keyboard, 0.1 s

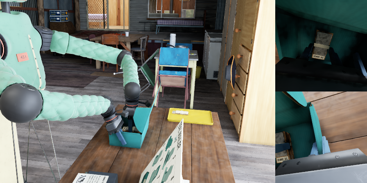R -59 618 1130, 46 88 -9, -20 0 -98, 9. L -25 606 1269, 0 100 0, -20 0 -98, 54. Base. Camera 646, 0 30 95, 100 -1 0

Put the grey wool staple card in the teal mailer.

R> x9 L> a1 f1 z8
